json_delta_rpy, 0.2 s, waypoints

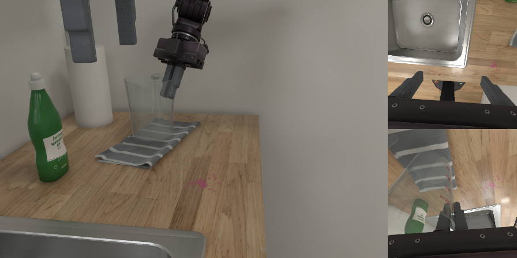R 543 -386 152, 24 48 -84, -94 34 -7, 7. L 512 -7 315, 0 0 -100, 0 -100 0, 110. Camera 361 350 360, 16 -92 -37, -99 -16 -3

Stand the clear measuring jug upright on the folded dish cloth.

{"right": {"position": {"x": 7.2, "y": -32.7, "z": -3.3}, "rotation": {"roll": -0.4, "pitch": -0.2, "yaw": -0.1}, "grip": 0.00}, "left": {"position": {"x": 0.2, "y": 0.1, "z": -0.2}, "rotation": {"roll": 0.0, "pitch": 0.1, "yaw": 0.0}}}
